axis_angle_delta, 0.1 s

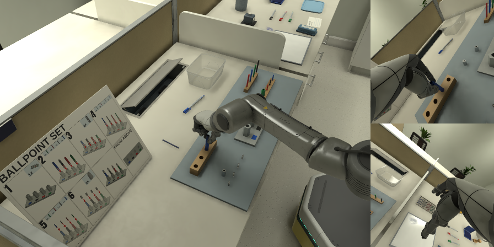R 605 -318 417, 0 0 -100, 100 0 0, 104, tips 9 -10 133, 25 112 135, 7 113 135, -11 113 131. L 664 433 99, 6 -4 -100, -87 49 -7, 2, tips 16 -36 134, 18 -61 135, 7 -47 80, -11 -43 71. Base. Camera 394 1125 865, 33 -65 -69, -89 -46 1

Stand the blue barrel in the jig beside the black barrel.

right position: 0.0 0.0 0.0
left position: 0.0 0.0 0.4; gripper: 0.0; thumb: 0.2 -1.6 -0.6; index: 0.2 1.5 -0.6; middle: 0.0 0.0 -0.3; ring: 0.0 0.0 -0.2
base: 0.0 0.0 0.0
